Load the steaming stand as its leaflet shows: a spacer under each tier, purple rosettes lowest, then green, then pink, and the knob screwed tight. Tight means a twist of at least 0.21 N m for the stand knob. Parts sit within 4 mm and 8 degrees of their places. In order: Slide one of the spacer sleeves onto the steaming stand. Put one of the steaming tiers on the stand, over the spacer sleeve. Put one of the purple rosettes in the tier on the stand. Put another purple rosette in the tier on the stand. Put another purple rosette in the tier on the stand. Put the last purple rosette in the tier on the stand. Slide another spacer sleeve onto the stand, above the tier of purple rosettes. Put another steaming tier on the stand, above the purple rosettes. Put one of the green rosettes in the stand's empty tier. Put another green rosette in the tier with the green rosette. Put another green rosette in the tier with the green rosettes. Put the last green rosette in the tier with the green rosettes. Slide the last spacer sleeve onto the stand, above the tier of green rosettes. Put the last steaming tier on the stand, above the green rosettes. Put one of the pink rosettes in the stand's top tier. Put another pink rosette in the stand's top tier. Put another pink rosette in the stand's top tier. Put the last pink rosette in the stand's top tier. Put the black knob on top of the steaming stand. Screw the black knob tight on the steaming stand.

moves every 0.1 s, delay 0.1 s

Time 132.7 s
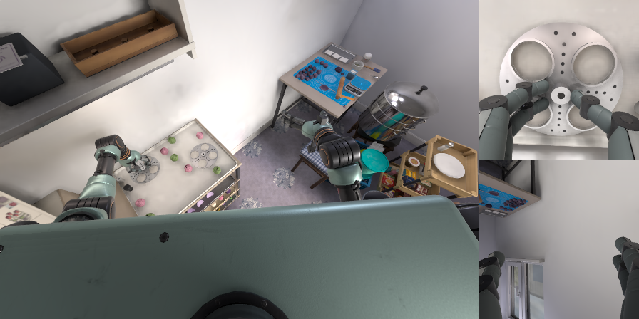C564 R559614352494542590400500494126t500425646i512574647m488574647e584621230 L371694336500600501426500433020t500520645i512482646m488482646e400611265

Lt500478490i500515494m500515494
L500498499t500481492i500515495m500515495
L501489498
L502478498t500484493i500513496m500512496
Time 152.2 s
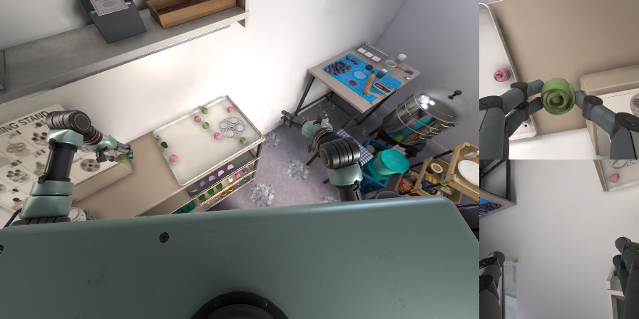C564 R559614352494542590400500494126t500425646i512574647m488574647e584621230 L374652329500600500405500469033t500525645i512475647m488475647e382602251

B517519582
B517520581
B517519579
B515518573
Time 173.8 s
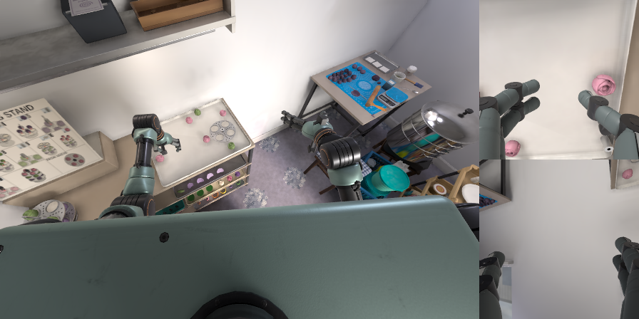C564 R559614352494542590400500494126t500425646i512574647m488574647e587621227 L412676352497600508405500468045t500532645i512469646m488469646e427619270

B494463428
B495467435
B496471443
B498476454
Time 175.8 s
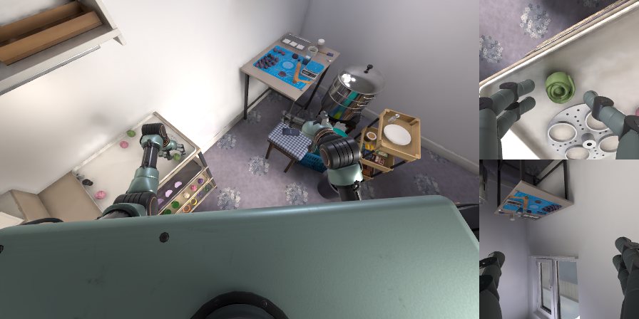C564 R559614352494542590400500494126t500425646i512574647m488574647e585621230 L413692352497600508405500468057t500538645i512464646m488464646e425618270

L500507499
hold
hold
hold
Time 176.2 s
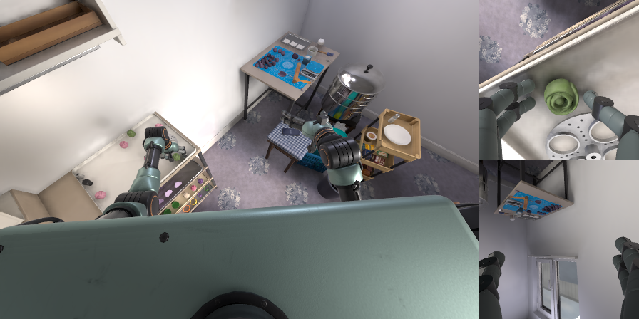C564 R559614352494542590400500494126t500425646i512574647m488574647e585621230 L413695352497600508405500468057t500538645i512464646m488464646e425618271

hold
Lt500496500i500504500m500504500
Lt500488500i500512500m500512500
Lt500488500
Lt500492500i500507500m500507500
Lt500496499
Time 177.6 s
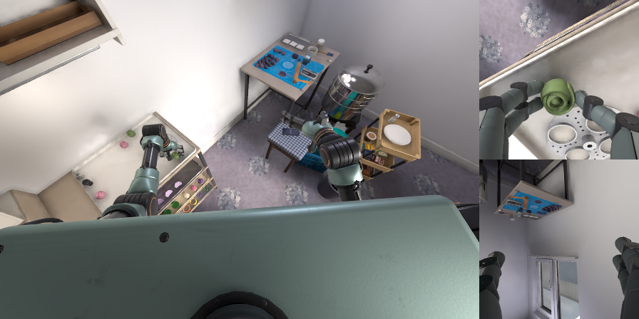C564 R559614352494542590400500494126t500425646i512574647m488574647e585621230 L412689352497600508405500468033t500525645i512475646m488475647e425619269

L472464498
L462467497
L457470497
L458472497
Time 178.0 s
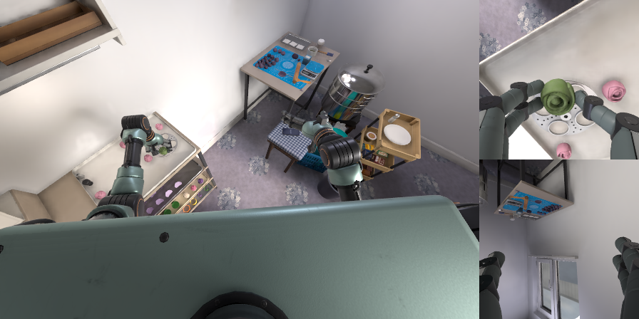C564 R559614352494542590400500494126t500425646i512574647m488574647e585621230 L398674352497600508405500468033t500525645i512475646m488475646e412616268

L466477497
L476483497
L489491498
hold
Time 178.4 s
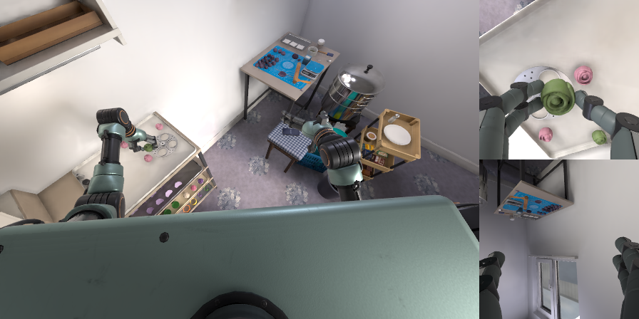C564 R559614352494542590400500494126t500425646i512574647m488574647e585621230 L387667351497600508405500468033t500525645i512475646m488475646e405612268

hold
hold
B500502503
B501506510
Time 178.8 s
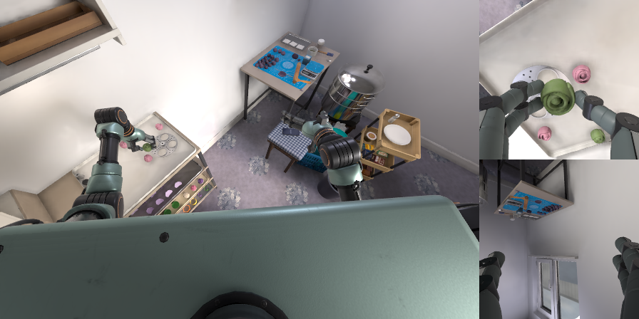C564 R559614352494542590400500494126t500425646i512574647m488574647e585621230 L387667351497600508405500468033t500525645i512475646m488475646e404612268

B502512522
B503518534
B503524545
B504530555
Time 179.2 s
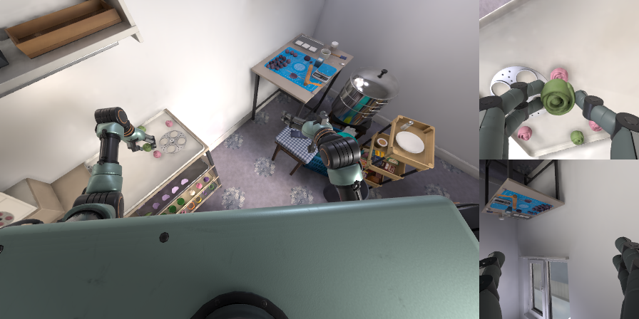C564 R559614352494542590400500494126t500425646i512574647m488574647e585621228 L386667351497600508405500468033t500525645i512475646m488475646e405612270

B504534564
B504538571
B504541578
B504543580
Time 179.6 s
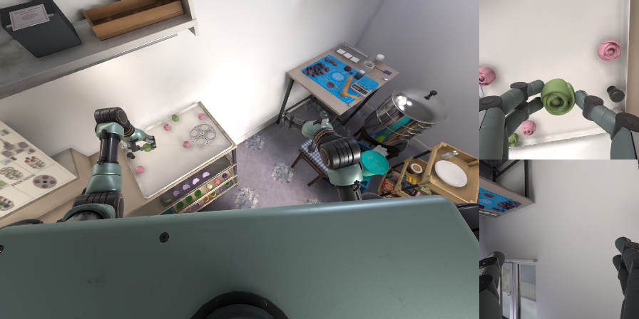C564 R559614352494542590400500494126t500425646i512574647m488574647e587621227 L387667351497600508405500468033t500525645i512475646m488475646e407612270

B504544583
B504544582
B504543582
B504540576
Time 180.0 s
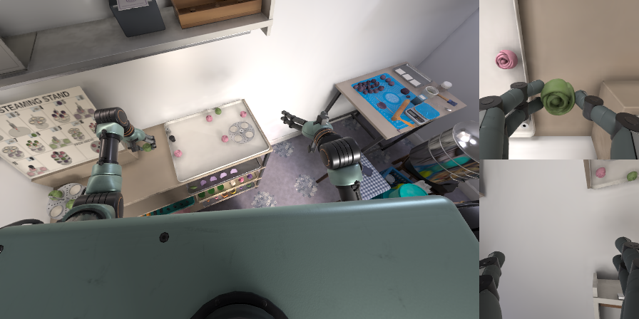C564 R559614352494542590400500494126t500425646i512574647m488574647e585621229 L387667351498600508405500468033t500525645i512475646m488475646e405612267

B504538572
B504534564
B504529555
B503524545
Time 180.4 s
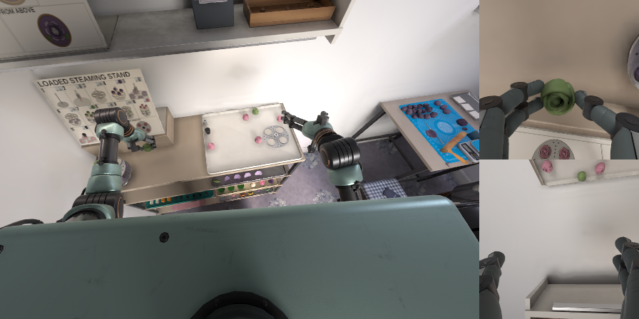C564 R560613352495542590400500494126t500425646i512574647m488574647e586621229 L388667351498600508405500468033t500525645i512475646m488475646e405612268

B502518535
B502511522
B501505511
hold
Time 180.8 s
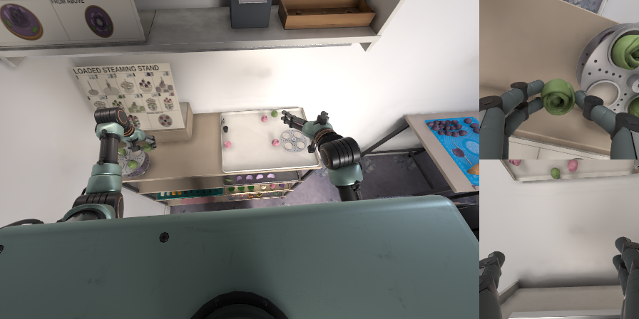C564 R560613352495542590400500494126t500425646i512574647m488574647e587621229 L388667351498600508405500468033t500525645i512475646m488475646e406612268

hold
hold
hold
hold
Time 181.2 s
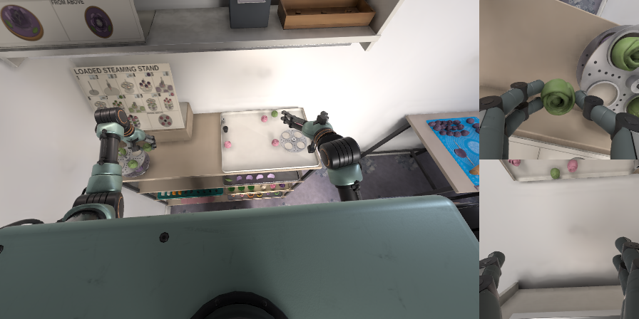C564 R559614352494542590400500494126t500425646i512574647m488574647e584621230 L387667351497600508405500468033t500525645i512475646m488475646e404612268

L488494498
L477487497
L464480496
L459480495
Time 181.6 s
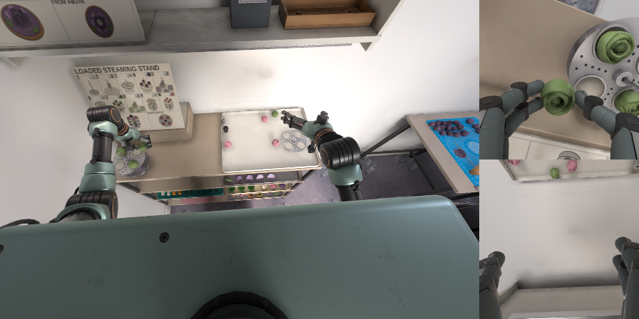C564 R559614352494542590400500494126t500425646i512574647m488574647e585621230 L379663350497600508405500468033t500525645i512475646m488475646e399609268

L467495496
L481514497
L494526498
L500525499
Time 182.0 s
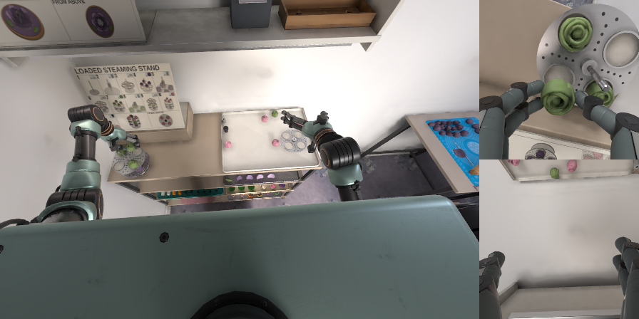C564 R559613352494542590400500494126t500425646i512574647m488574647e585621230 L369666350498600508405500468033t500525645i512475646m488475646e396606269

L501520499
L501514499
hold
hold
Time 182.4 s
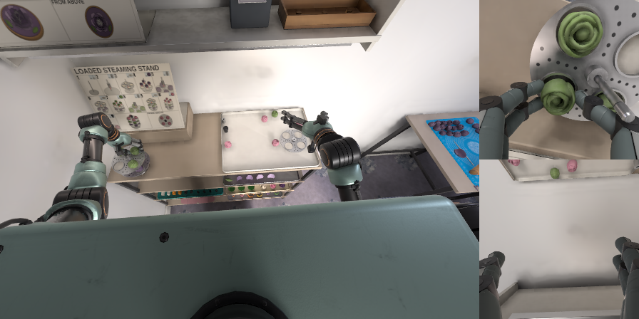C564 R559614352494542590400500494126t500425646i512574647m488574647e585621230 L369673350498600508405500468033t500525645i512475646m488475646e397607270

L500499499
hold
Lt500493498i500506498m500507498
Lt500498500i500502500m500502500
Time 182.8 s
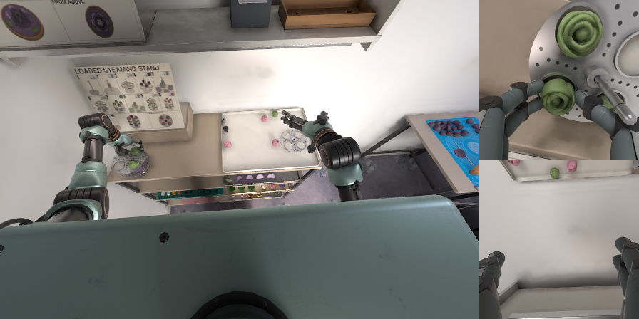C564 R559614352494542590400500494126t500425646i512574647m488574647e585621230 L369673350497600508405500468034t500526645i512475646m488475646e397607270

Lt500501500i500499500m500499500
Lt500502500i500498500m500498500
Lt500503500i500496500m500496500
Lt500503500i500496500m500496500
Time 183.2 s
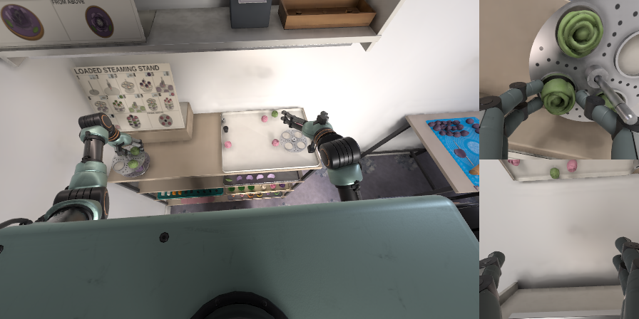C564 R559614352494542590400500494126t500425646i512574647m488574647e585621230 L369673350497600508405500468037t500528645i512474646m488473647e397607270

hold
Lt500502500i500498500
L501497498m500499500
L501487498i500499500
L501475498t500501500
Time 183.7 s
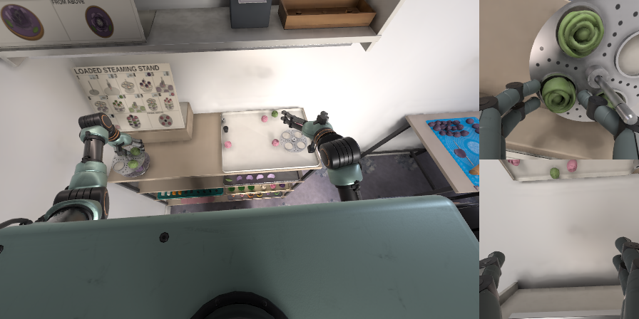C564 R559614352494542590400500494126t500425646i512574647m488574647e585621230 L369673350497600508405500468044t500531645i512470646m488470647e397607270

L503465496500499500500
L508463490501497500500
L519472479502491501500
L531484467503487501500
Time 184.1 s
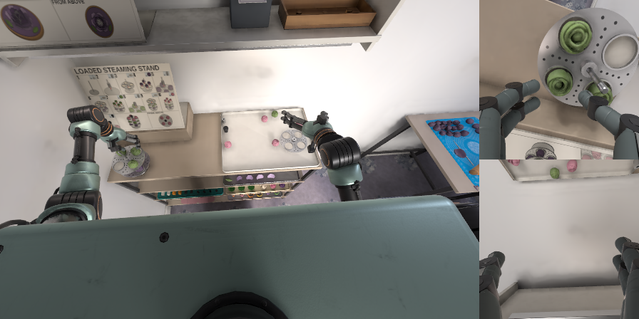C564 R559614352494542590400500494126t500425646i512574647m488574647e585621230 L371659347496599509406500465045t500532645i512470646m488469647e392607262

L536502462504485501500
L534516464503485501500
L524525476502489501500
L512525489
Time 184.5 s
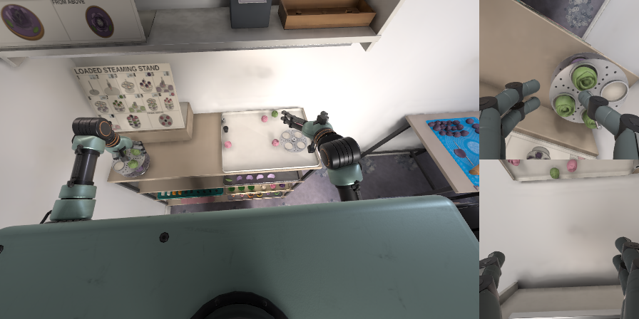C564 R559613352494542590400500494126t500425646i512574647m488574647e585621230 L384661334492599513415500447045t500532645i512470646m488469647e393612247

L503517497
hold
L500500499
hold
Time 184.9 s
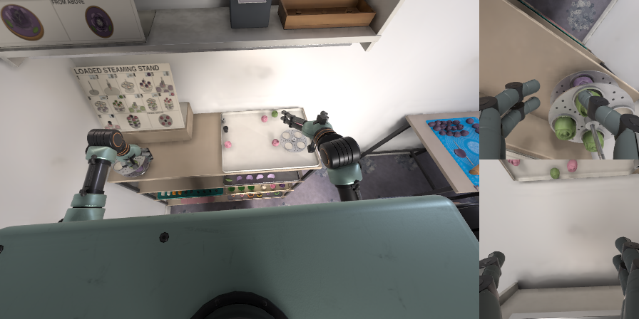C564 R559614352494542590400500494126t500425646i512574647m488574647e585621230 L386667332491599513417500445045t500532645i512470646m488469647e395613245

hold
hold
B501499497
B504495489
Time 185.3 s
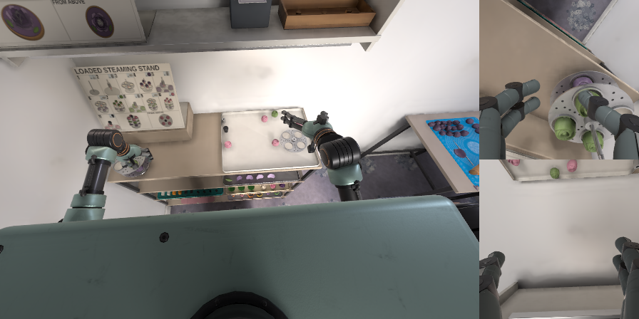C564 R559614352494542590400500494126t500425646i512574647m488574647e585621230 L386667332491599513416500445045t500532645i512470646m488469647e395613246

B509489478
B513483466
B517477454
B521471443
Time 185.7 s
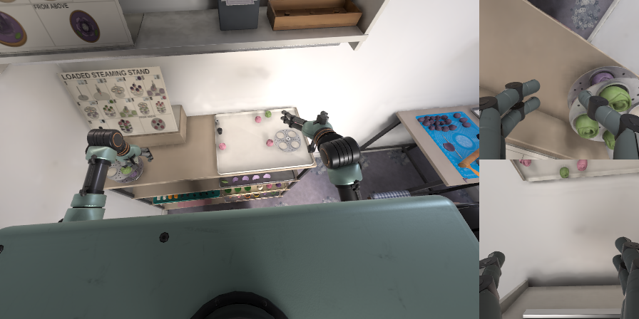C564 R560613353495542591400500494126t500425646i512574647m488574647e588621231 L386668333492599513416500445045t500532645i512470646m488469647e399614249

B524468436
B527464427
B527462424
B528460420
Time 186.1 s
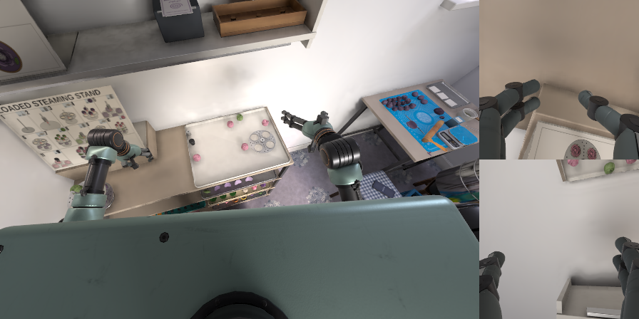C564 R559614352494542590400500494126t500425646i512574647m488574647e587621229 L386667332491599513416500445045t500532645i512470646m488469647e398613250

B529459418
B529459418
B528460421
B527462423
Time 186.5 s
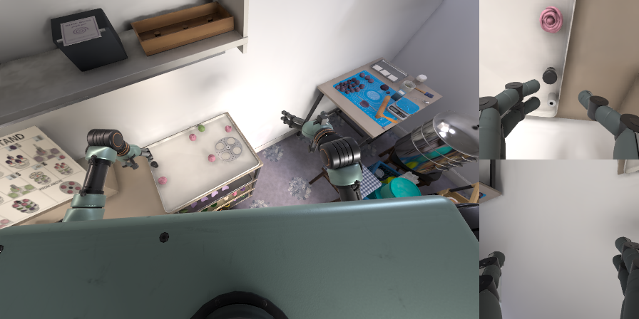C564 R559614352494542590400500494126t500425646i512574647m488574647e585621229 L386667332491599513416500445045t500532645i512470646m488469647e395613245

B525466431
B523469438
B520474447
B515480457
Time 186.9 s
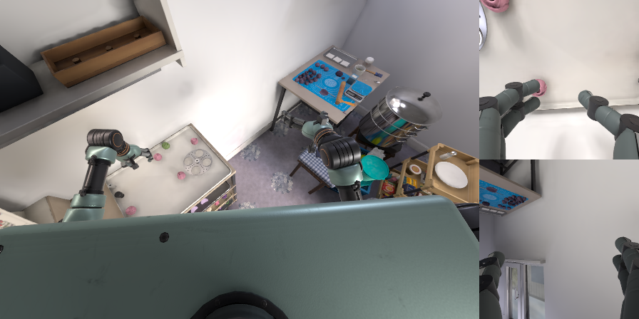C564 R559614352494542590400500494126t500425646i512574647m488574647e586621229 L386667332491599513417500445045t500532645i512470646m488469647e396613247

B511486470
B507491482
hold
hold
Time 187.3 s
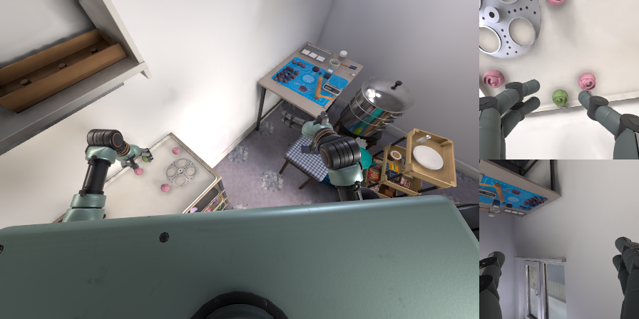C564 R559614352494542590400500494126t500425646i512574647m488574647e584621229 L385667332491599513417499445045t500532645i512469646m488469647e394613244

hold
hold
hold
hold
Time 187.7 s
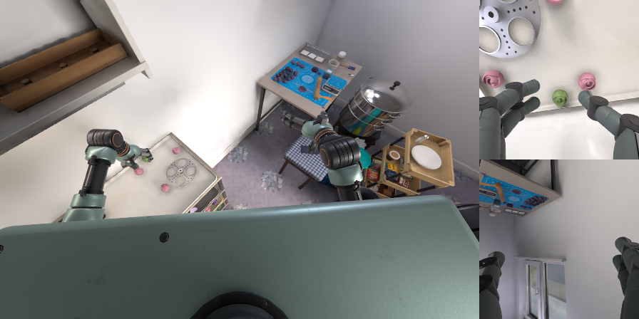C564 R559613352494542590400500494126t500425646i512574647m488574647e585621231 L386667332491599513416500445045t500532645i512470646m488469647e396613246

hold
hold
hold
L494507506t500503500i500497500m500497500
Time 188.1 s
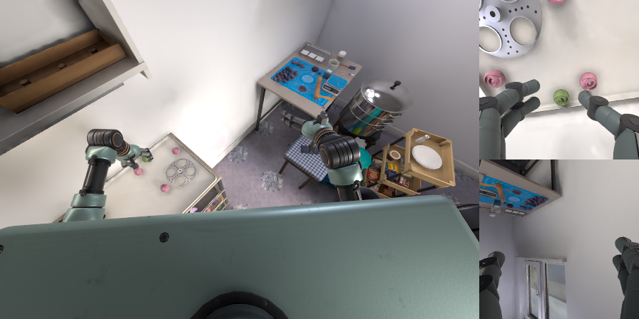C564 R559614352494542590400500494126t500425646i512574647m488574647e585621230 L386667332491599513416500445045t500532645i512470646m488469647e395613245

L487515515t500506500i500494500m500494500
L481523524500501500500t500506500i500494500m500494500
L477528530
L475531531
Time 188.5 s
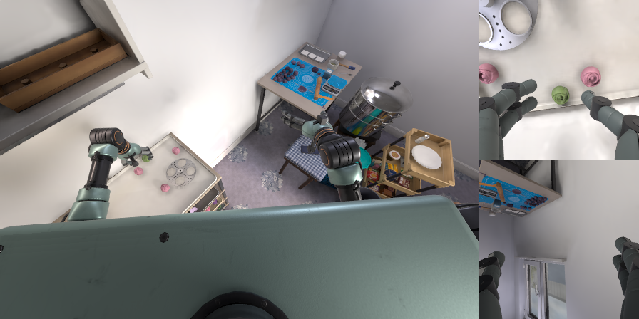C564 R559614353494542590400500494126t500425646i512574647m488574647e585621230 L380675340492599513416500446055t500537645i512464646m488464647e399614256

L476531528
L483531519501501501500
L492529509
L497525502
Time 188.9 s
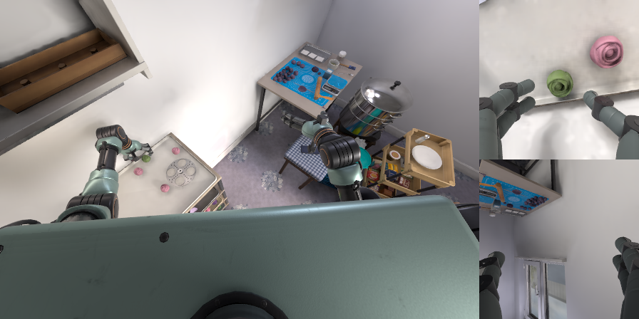C564 R559614352494542590400500494126t500425646i512574647m488574647e585621230 L372687349492599513416500446057t500538645i512463646m488463647e402611268

L500520500
L500511499
hold
hold
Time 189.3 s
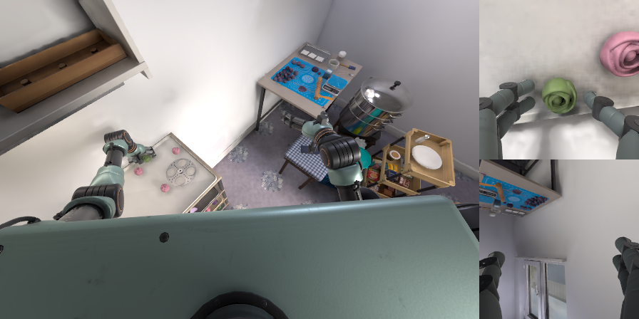C564 R559614352494542590400500494126t500425646i512574647m488574647e585621230 L371695350492599513415500447057t500538645i512463646m488463647e405609274

hold
Lt500492500i500508500m500508500
Lt500488500i500512500m500512500
Lt500488500i500512500m500512500
Lt500499500i500501500m500501500
